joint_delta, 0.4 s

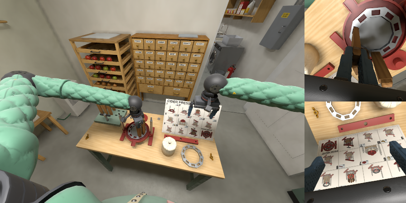R joints 86 56 -89 132 -93 90 -103, 568 -190 353, 0 0 -100, 0 100 0, 110. L joints 87 53 -109 133 73 -76 29, 529 180 213, 0 0 -100, 81 59 0, 11. Torso joints 837. Camera 146 14 803, 73 13 -67, 17 -99 0

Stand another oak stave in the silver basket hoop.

L485496495492482508501489
